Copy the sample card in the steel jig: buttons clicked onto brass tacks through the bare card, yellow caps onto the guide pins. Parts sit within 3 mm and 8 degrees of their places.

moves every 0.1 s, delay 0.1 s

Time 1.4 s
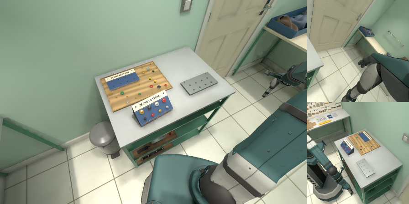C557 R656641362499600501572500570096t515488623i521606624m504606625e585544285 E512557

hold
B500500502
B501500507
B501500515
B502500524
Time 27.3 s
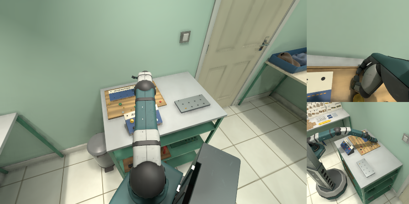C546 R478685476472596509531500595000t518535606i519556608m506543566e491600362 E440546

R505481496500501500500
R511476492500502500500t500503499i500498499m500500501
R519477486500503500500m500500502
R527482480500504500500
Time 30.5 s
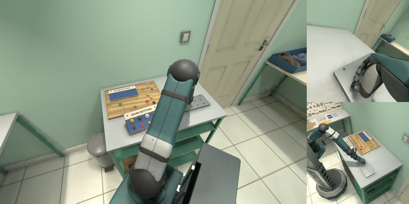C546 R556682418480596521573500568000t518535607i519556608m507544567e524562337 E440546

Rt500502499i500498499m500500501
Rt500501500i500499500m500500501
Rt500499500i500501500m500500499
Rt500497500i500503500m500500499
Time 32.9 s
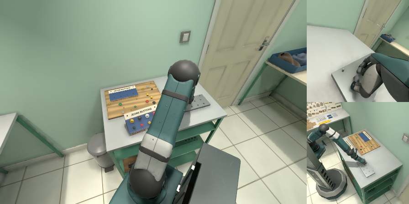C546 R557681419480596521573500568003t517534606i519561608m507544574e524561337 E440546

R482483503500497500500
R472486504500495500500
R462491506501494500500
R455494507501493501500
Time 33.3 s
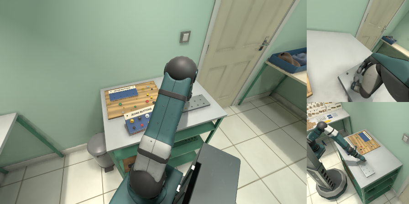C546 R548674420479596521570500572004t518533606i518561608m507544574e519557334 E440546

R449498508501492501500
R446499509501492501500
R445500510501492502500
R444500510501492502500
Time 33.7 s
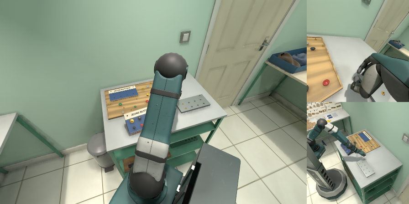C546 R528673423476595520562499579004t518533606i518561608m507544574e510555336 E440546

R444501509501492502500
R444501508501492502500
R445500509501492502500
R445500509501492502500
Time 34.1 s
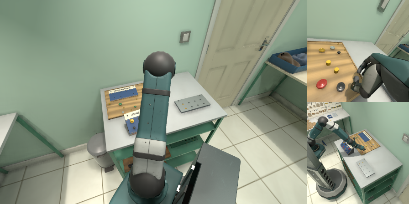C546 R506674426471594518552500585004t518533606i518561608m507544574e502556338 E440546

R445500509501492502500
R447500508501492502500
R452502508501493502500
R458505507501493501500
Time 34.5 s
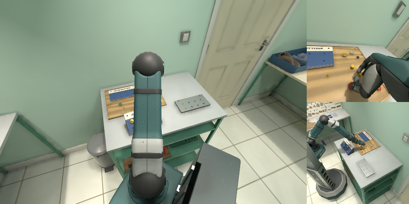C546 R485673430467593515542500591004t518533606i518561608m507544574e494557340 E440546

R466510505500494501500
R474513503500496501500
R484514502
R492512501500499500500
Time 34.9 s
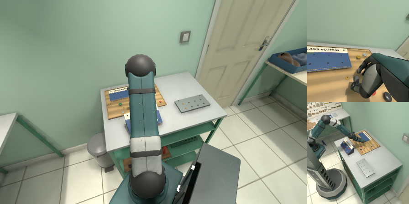C546 R472678432465593513535500594004t518533606i518561608m507544574e489562343 E440546

R497507500
hold
R499500500501500500500
hold
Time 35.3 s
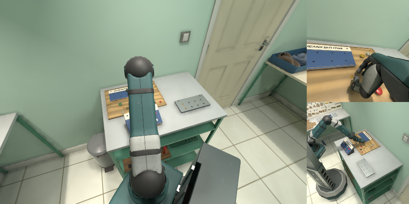C546 R471680432465593513535500594004t518533606i518561608m507544574e488563344 E440546

R500500500500500500500
hold
hold
R495505502500499500500
R490510505500498500500
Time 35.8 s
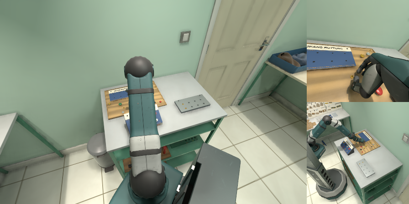C546 R470681433465593513534500594004t518533606i518561608m507544574e488563345 E440546

R491511505
R495509503
R498505501
R499504501
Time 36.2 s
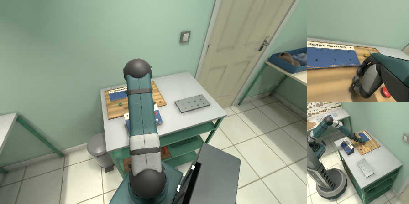C546 R468685434464593512533500594004t518533606i518561608m507544574e487567347 E440546

hold
Ri500501500
Rt500505500i501495500
hold
hold
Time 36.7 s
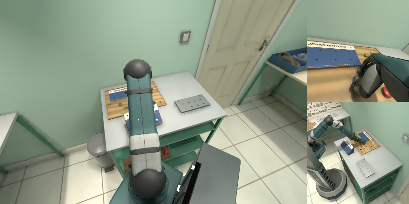C546 R468685434464593513533500594002t518535606i518559608m507544574e487567347 E440546

Ri501495500
Rt500499499i500498499
Rt500501498i500496497m500500497
Rt500502498i500496498
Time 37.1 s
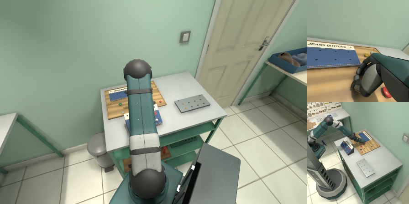C546 R468685434464593513533500594000t518537606i519555608m507544574e487567347 E440546

Rt500501500i500498500m500500497
Rm500500497
Rm500500497
Rt500501500i500499500
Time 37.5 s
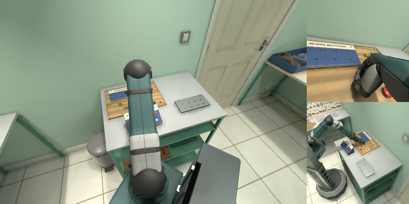C546 R468685434464593512533500594000t518538605i519552607m507544570e487567347 E440546

hold
Rt500499500i500502500m500500501
Rt500497501i499506501m500500502
Rt500495501i499509501m499501504
hold
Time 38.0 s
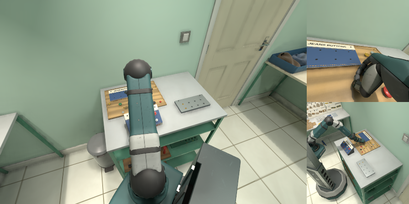C546 R468685434464593513533500594000t518537606i519555607m507544570e487567347 E440546

Rt499495501i499506501m500500502
Rm500500502
Ri499503500
R500500499m500500501
R500497500m500499501
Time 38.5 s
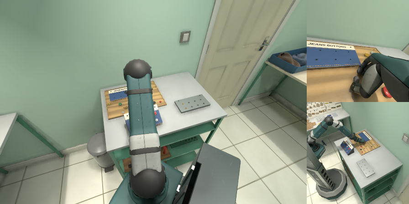C546 R468685434464593513533500594006t518532606i518562608m506544573e487567347 E440546

R500493500
R503491498t500502499i500497499m500499499
R505491496500501500500t501504498i501496498m500500497
R507492495t500501500i500499500m499500500
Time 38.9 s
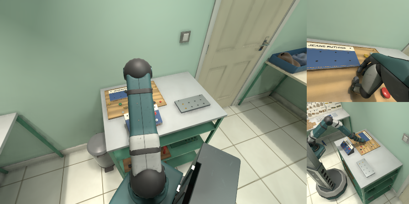C546 R469683434465593513533500594005t517532606i518561607m506543573e487564346 E440546

R506494495t500503499i500498499m500500499
R504496497t500499501i500501501m500500502
Ri500501501
hold
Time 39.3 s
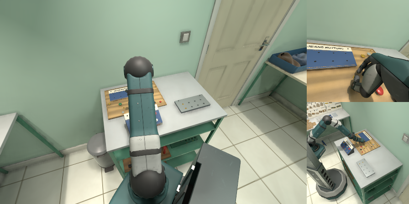C546 R470680432465593513534500594003t518534606i518560607m506543573e488563344 E440546

hold
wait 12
R500497500499498498500
R501494501498496496500
R502495501498493494500
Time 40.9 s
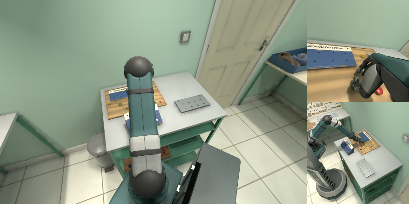C546 R471680432466593511532500595004t518533606i518561608m506543574e488562344 E440546

R502499501498492492500
R502503501498492493500
R502505500499494495500
R501504500499496497500
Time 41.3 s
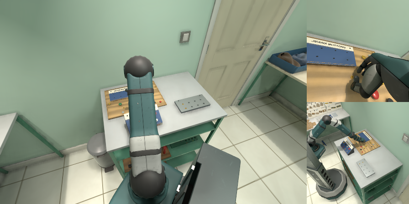C546 R472680432475597506522500598004t518533606i518561608m506543574e488563344 E440546

hold
hold
hold
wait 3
R496505502
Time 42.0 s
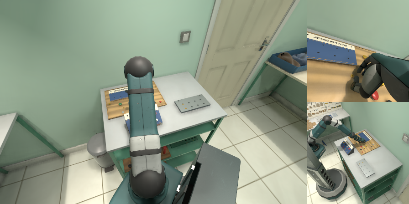C546 R472681432476597505520500598004t518533606i518561608m506543574e488563344 E440546

R492509505500499500500
R492511505
R496510503501499500500
R499507500
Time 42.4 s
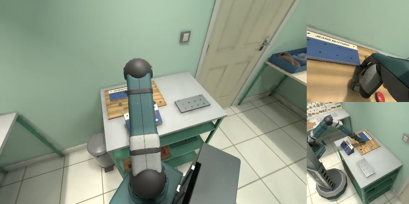C546 R470684434476597505519500598004t518533606i518561608m506543574e487566347 E440546

R500504499
hold
R500501500
Rt500505500i500495500
hold
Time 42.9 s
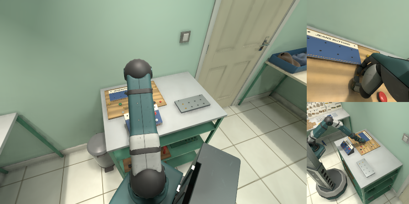C546 R469685434476597505518500598003t518534606i518561608m506543574e487567347 E440546

hold
Ri501495500
Rt500498499i500498499
Rt500500498i501496497m500500498
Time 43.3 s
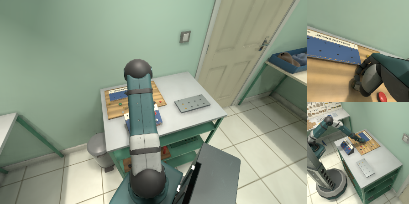C546 R470685434476597505518499598000t518536607i518558609m506543574e487567347 E440546

Rm500500497
Rt501503499i501497499m500500497
Rm500500497
Rt500502500i500498500m500500497
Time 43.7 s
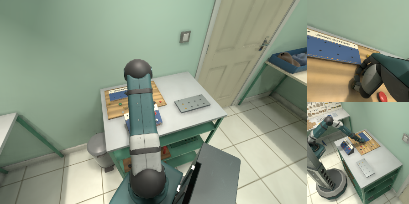C546 R469685434476597505518500598000t518535606i519557608m506543571e487567347 E440546

Rt500502499m500500497
R499498500t500503499i500497499m500500497
R500493500m500500497
R503485500500501500500
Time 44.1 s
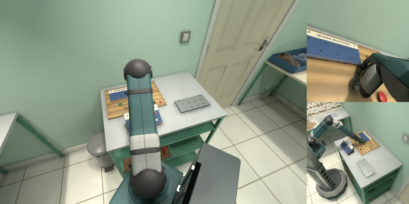C546 R469684434476597505518500598000t518536606i519557608m506544567e487566347 E440546

R507479499t500502499i500498499m500501499
R515477496500503500500m500500501
R525479494500505500500
R537484491499507500500m500500502
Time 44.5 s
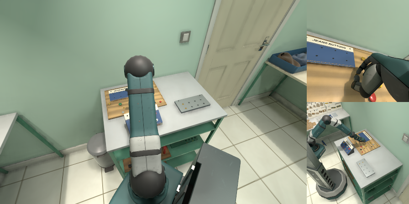C546 R475676432476597506522499597000t518536606i518557608m506544567e490560342 E440546

R546491490499508500500
R552496489500509500500
R554500488500510500500
R555501488500510500500
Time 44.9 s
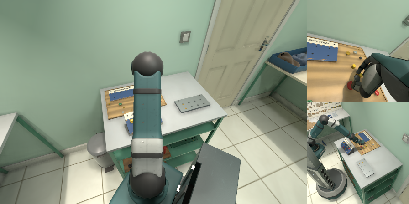C546 R495673428477597509535500594000t518536606i518557608m506544568e498556338 E440546

R555500489500511500500
R556500488500511500500
R557500488500511500500
R557500488499510499500
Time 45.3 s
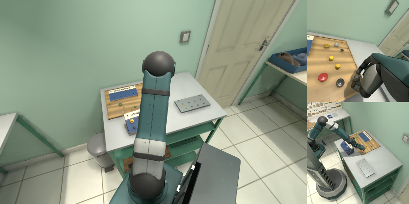C546 R517673423478597512549500587000t518536606i518557608m506544568e507555336 E440546

R557499488499510499500
R556499488500511500500
R556500487500511500500
R556500487500511500500
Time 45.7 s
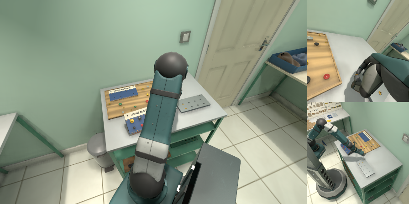C546 R539673419480597515562500579000t518536606i518557608m506544568e516555334 E440546

R555501487500510499500
R552501488500510499500
R547502490500509500500
R540504491500507500500
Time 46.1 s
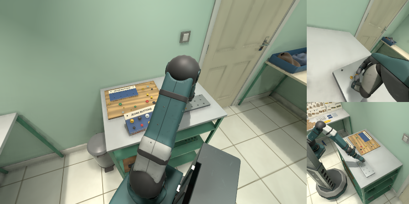C546 R560674414483597518572500569000t518536606i518557608m506544568e524556332 E440546

R533508492500505499500
R524511494500504499500
R514512496
R507509498
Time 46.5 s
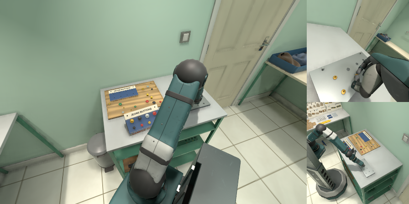C546 R570678412484597518576500565000t518536606i518557608m506544568e529560333 E440546

R503504499
hold
hold
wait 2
R501505498500501500500
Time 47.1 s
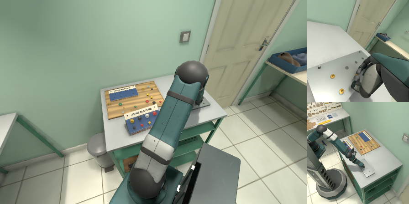C546 R571679412484597519576500565000t518536606i518557608m506544568e530561333 E440546

R502509497
R501510498
R500506500
R499503500
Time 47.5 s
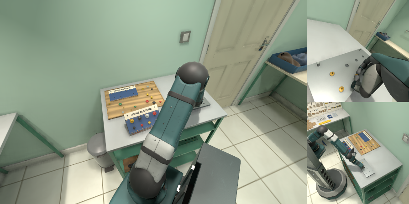C546 R571682411484597519577500564000t518536606i518557608m506544568e531562334 E440546

R500502499
R500501499t500501500i500499500
Rt500499500i500501500
Rt500497500i500503500
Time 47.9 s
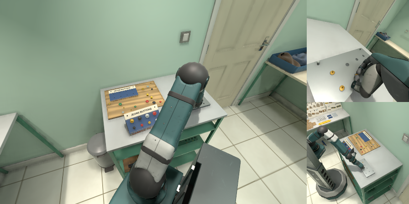C546 R571683411484597519577500564000t518536606i518557608m506544568e531563334 E440546

hold
Rt500499500i500503500m500500502
Rm500500504
R501500501m500500505
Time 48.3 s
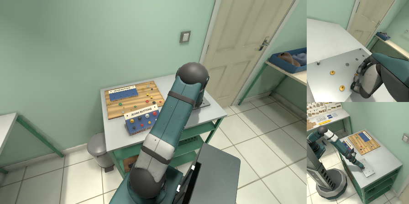C546 R571683411484597519577500564003t518534606i518560608m506544570e531563334 E440546

R502500502m500500504
R503500503500501500500m500500503
R503500502
R502500501
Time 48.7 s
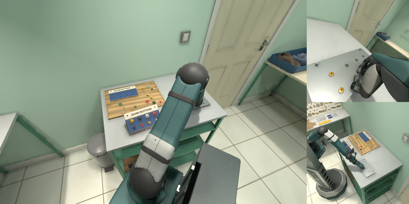C546 R572683412484597519577500564003t518534606i518560608m506544574e531563335 E440546

R501499500500500500500
hold
R500500500
hold
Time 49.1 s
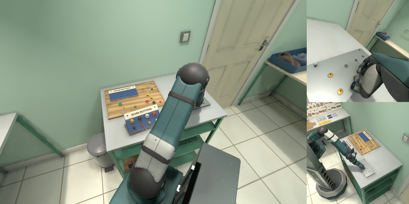C546 R572683412484597519577500564003t518534606i518561608m506544574e531563335 E440546

hold
hold
R499497500
R498493500
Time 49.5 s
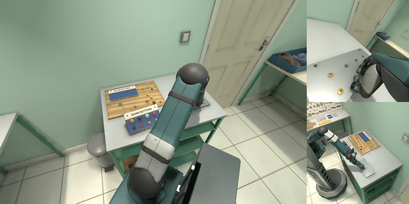C546 R572682412484597519577500564003t518534606i518561608m506544574e531563335 E440546

R496487502
R494483505500498500500t500499501
R488483511500496500500
R482487517499495499500t500499500
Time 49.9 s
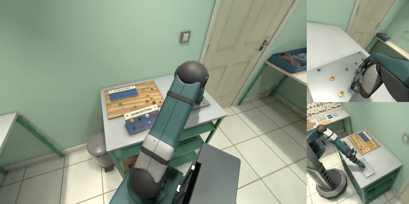C546 R569676414484597519575500566004t518533607i518561608m506544574e528560333 E440546

R478492520499493499500
R476495522498491498500
R475497523497490497500
R475499523497489497500
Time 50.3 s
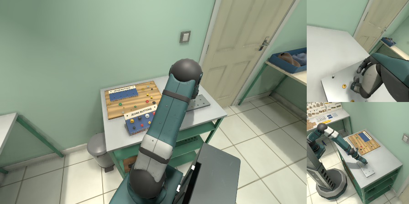C546 R561674423485598514567500574004t518533606i518561608m506544574e524560336 E440546

R475500523497488496500
R475499523497487495500
R475499523497486495500
R474500523497486494500
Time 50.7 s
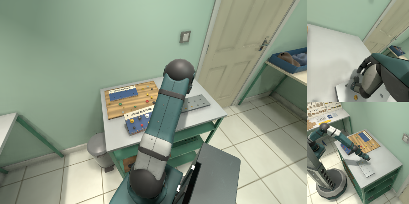C546 R551674432489599507552500585004t518533606i518561608m506544574e520563340 E440546

R474500523497485494500
R474500522497485493500
R474500522497484493500
R474500522498485493500
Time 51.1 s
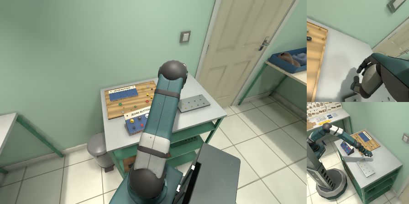C546 R541674441498600501532500595004t518533606i518561608m506544574e516567345 E440546

R474500522498485493500
R474500522499485493500
R474500522499485493500
R473500522500486493500
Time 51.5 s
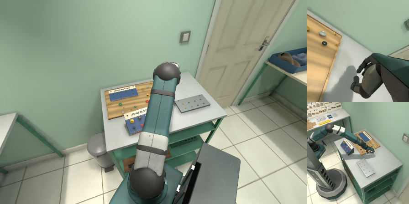C546 R531674450508600499511501599004t518533606i518561608m506544574e511572350 E440546

R474500521500487494500
R474500521500488494500
R474500521501489495500
R475501521501490496500
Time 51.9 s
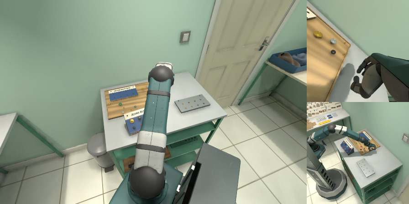C546 R521674458516599501493500600004t518533606i518561608m506544574e507578354 E440546

R475502522501492497500
R476504522501493498500
R478508519501494499500
R481512515500496499500
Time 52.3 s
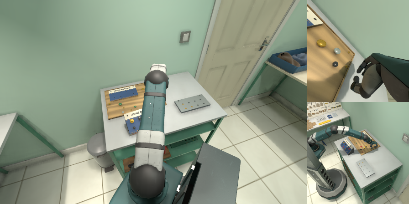C546 R512676467520598503483500599004t518533606i518561608m506544574e503586358 E440546

R487514509
R494513505501499500500
R498507502
hold
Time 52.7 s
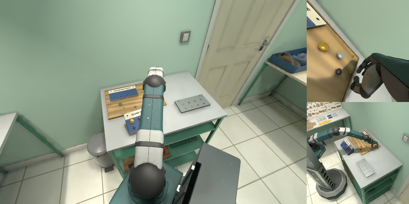C546 R509681470520598504481500598004t518533606i518561608m506544574e501592360 E440546

hold
hold
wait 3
R496505501
R493510502500499500500
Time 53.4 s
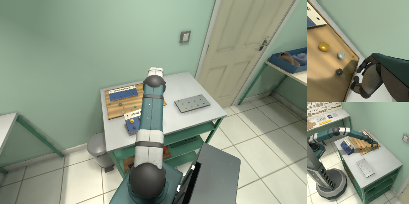C546 R508681470520598504481500598004t518533606i518561608m506544574e501592360 E440546

R493511502
R496509502500499500500
R498506501
R499505500
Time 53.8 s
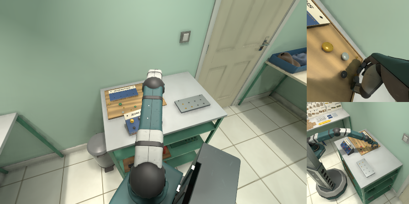C546 R506685471520598505479500598004t518533606i519560608m506544574e500595361 E440546

Ri499501500
hold
Rt500505500i500496500
Ri500496501
hold
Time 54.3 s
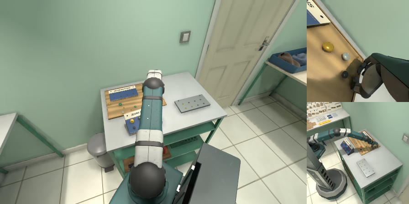C546 R506685471520598505479499598002t518535606i518559607m506544574e500596361 E440546

Ri500495500
Rt500497500i500499500
Rt500499498i500497498m500500498
Rt501501498i501497498m500500497
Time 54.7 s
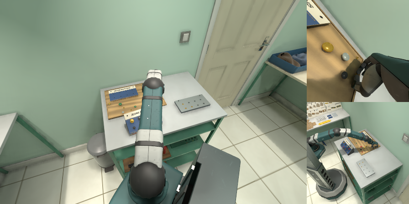C546 R506685471520598505479499598000t517536606i518557608m506544574e500596361 E440546

Rt501503499i501496499m500500497
Rm500500497
Rm500500497
Rt500503499m500500497
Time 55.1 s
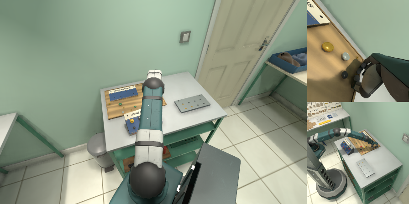C546 R506685471520598505479499598000t518536606i519557608m506544570e500596361 E440546

R501502499m500500497
R501497498m500500497
R502491498499500500500i500496498m500500497
R504483496
